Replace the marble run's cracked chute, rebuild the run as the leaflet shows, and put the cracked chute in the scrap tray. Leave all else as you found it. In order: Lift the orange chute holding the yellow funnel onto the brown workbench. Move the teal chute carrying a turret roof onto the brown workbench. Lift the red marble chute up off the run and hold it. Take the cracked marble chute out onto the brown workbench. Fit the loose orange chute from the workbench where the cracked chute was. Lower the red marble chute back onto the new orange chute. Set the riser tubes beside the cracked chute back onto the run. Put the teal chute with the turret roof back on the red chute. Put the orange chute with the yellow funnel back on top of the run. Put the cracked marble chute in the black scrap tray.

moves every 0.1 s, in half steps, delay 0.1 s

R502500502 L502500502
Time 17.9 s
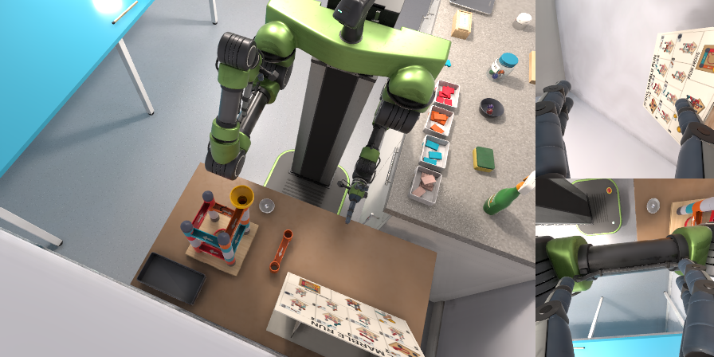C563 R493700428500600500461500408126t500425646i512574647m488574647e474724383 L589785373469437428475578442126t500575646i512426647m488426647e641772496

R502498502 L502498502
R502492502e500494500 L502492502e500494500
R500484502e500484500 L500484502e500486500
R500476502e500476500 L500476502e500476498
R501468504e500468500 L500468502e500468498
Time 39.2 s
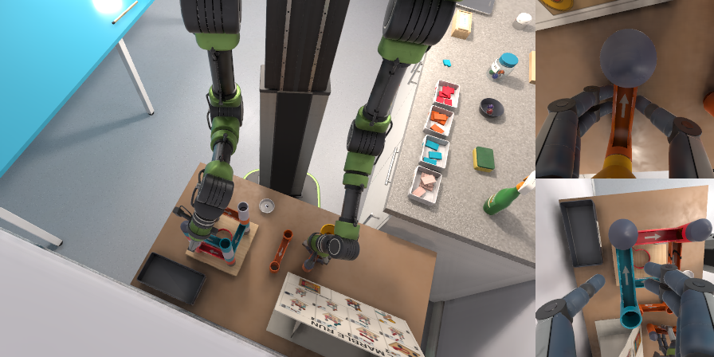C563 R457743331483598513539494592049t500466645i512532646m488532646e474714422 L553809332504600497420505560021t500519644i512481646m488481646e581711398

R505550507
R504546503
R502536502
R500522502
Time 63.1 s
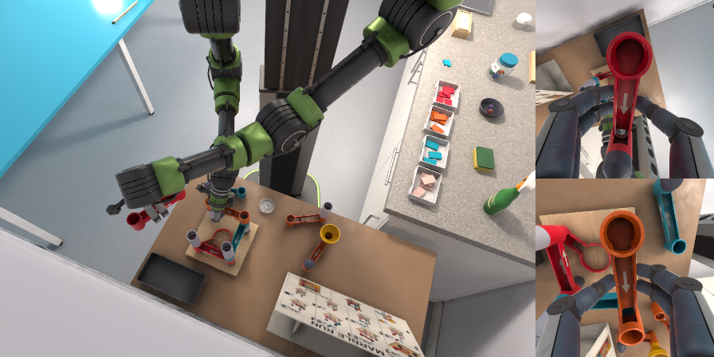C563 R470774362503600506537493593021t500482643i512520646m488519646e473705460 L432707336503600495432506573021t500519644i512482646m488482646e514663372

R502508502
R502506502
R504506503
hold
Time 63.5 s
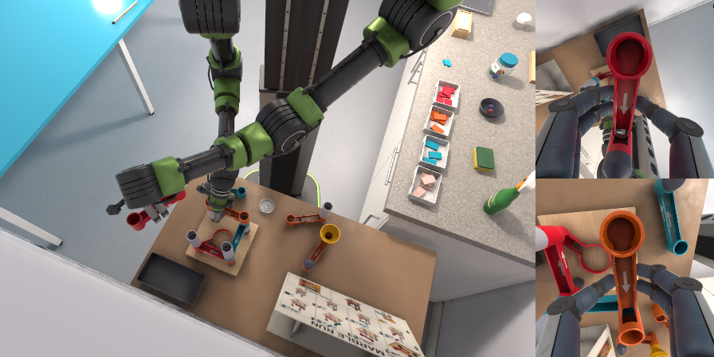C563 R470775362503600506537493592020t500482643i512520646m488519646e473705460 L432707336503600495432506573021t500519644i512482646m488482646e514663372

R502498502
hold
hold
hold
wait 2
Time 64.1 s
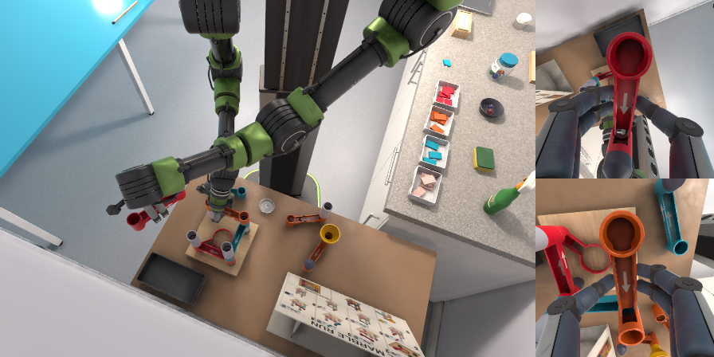C563 R470775362503600506537493592020t500482643i512519646m488519646e473705460 L432707336503600495432506573021t500519644i512482646m488482646e514663372

Rt500516494i500485495m500485495
R504496503t500506498i500494498m500494498
R504494503t500499500i500501500m500501500
R502488502t500498500i500502500m500502500
R502472502t500498500i500503500m500503500
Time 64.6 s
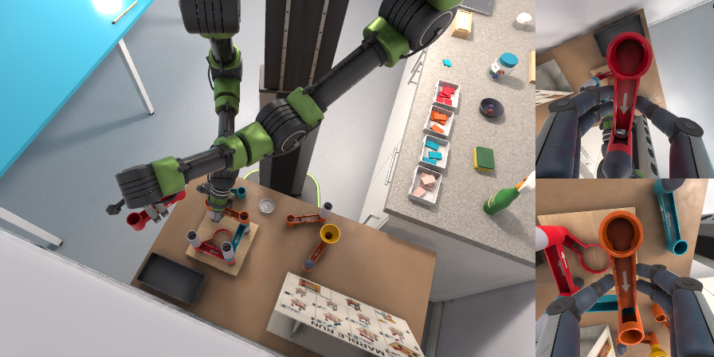C563 R470775362503600506537493592023t500480644i512520646m488520646e473705460 L432707336503600495432506573021t500519644i512482646m488482646e514663372

R503450504496502499500t500497500i500504500m500504500
R508428513492506499500t500489500i500510500m500510500
R514418528488510500500t500490501 L503500504
R525440554485506506500t500492501 L509516509500496500500t500482494
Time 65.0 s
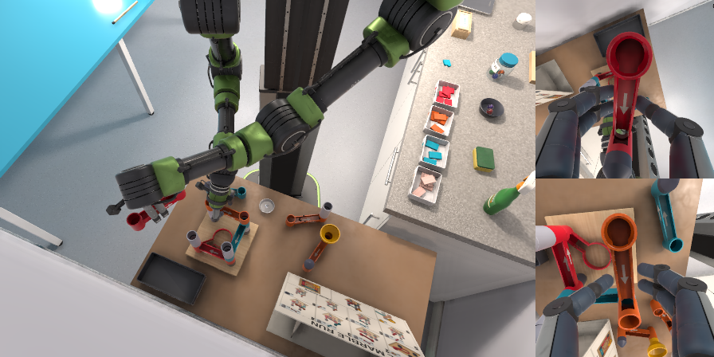C563 R470768362503600504538495592033t500475644i512525646m488525646e472704462 L432707336503600495432506573021t500519644i512482646m488482646e514663372

R536470577487500510500t500496501m500503500 L516532514500492500500
R541510590494488517500i500502501 L524552519500488498500
R543544590505476521500 L530570520500484498500
R539570586515464526500 L535586523500480498500t500482493i500515494m500516493
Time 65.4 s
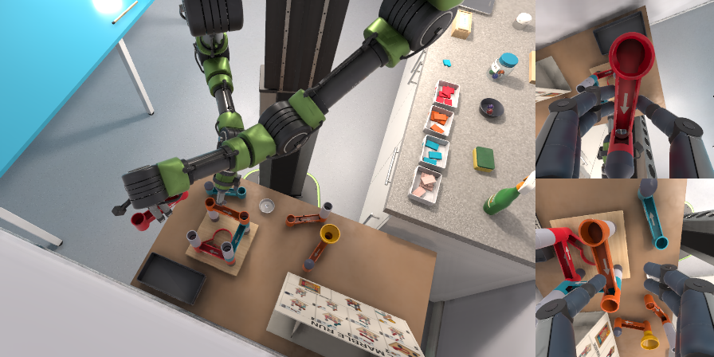C563 R475761373498600497539503592047t500467645i512532646m488532646e458696473 L433711337504600496429506571021t500520645i512483645m488483645e516667373

R536580583521460525500t500499500 L545606528500474498500i500514495m500515494
R530576581521460521500 L554618533500472498500t500483494
R529562574517472512500 L561622540502470498500
R524546564511484508500 L561618542502470498500
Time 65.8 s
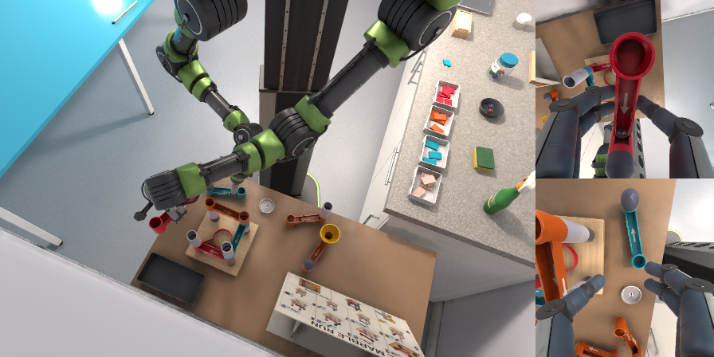C563 R480774387484599504519499598048t500467645i512533647m488532646e433695459 L440728342506600497421507560021t500521645i512483645m488483645e524680379

R517526543 L553612541500472498500
L540604533500474498500
L525594523500478498500
L512580516500482498500i500513495m500514494
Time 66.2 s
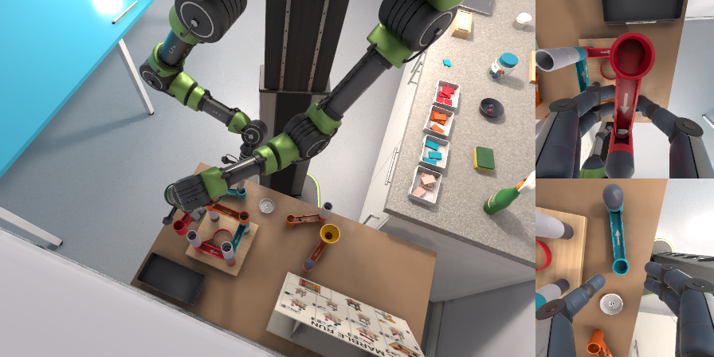C563 R483780395480598507512495599049t500466645i512533647m488532646e424695446 L448748348507600499412507546021t500521645i512483645m488483645e534692386

L505562509
L501544504500494500500
L502524502
hold
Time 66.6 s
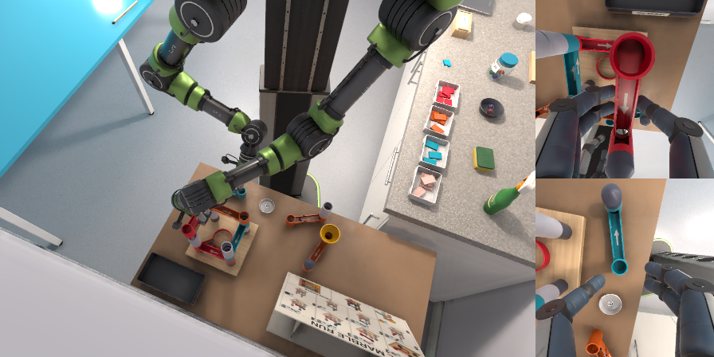C563 R483780395480598508512494599049t500466645i512533647m488532646e425695446 L450760350509600500408508539021t500521645i512483645m488483645e535694387

hold
hold
hold
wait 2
L504500501499498504500
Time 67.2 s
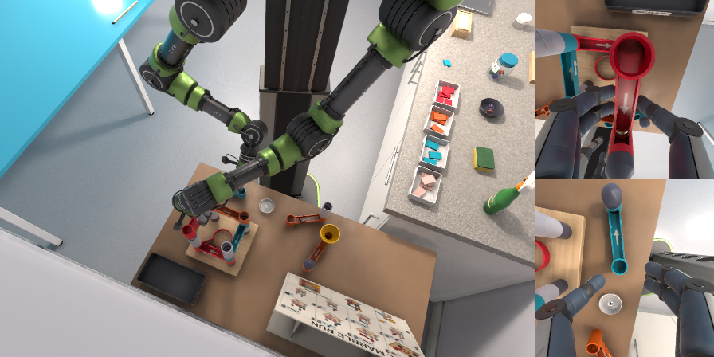C563 R483780395480598508512494599049t500466645i512533647m488532646e425695446 L450761350508600500408508539021t500521645i512483645m488483645e535694387

L508502501501498510500
L508504501501498510500
L508506501501498508500
L504506501
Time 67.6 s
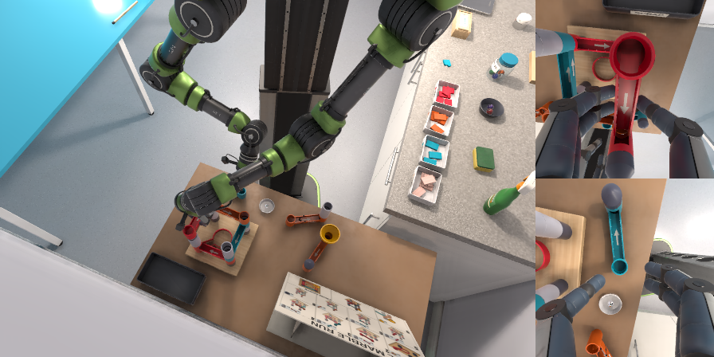C563 R483780395480598508512494599049t500466645i512533647m488532646e425695446 L450762350504600500408504538021t500521645i512483645m488483645e538696388

L504506503
L502506502
L502506500
L502506500
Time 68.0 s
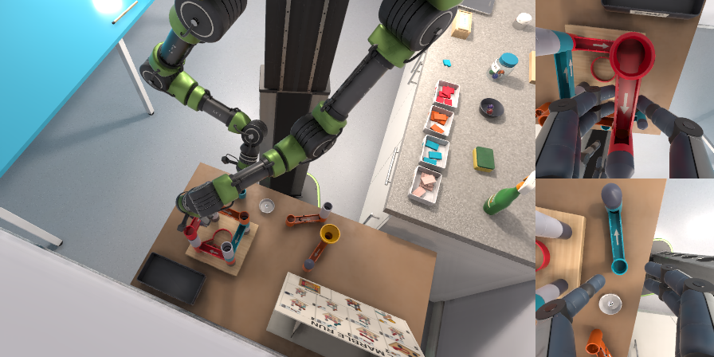C563 R483780395480598508512494599049t500466645i512533647m488532646e425695446 L450763350503600500407503537021t500521645i512483645m488483645e538696388

L502506500
L502506500
L502506502
L502504502
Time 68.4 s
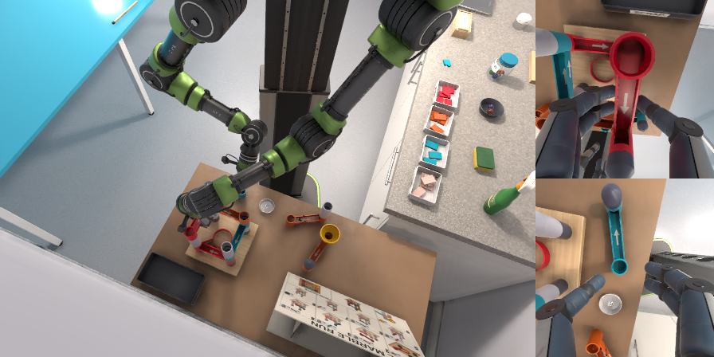C563 R483780395480598508512494599049t500466645i512533647m488532646e425695446 L450764349503600500407503537021t500521645i512483645m488483645e538696388

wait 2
Lt500488496i500509497m500509497
L502498502t500497499i500502499m500502499
L502494502t500501500i500499500m500499500
L502488502t500503500i500498500m500498500
L504472503t500503500i500497500m500497500
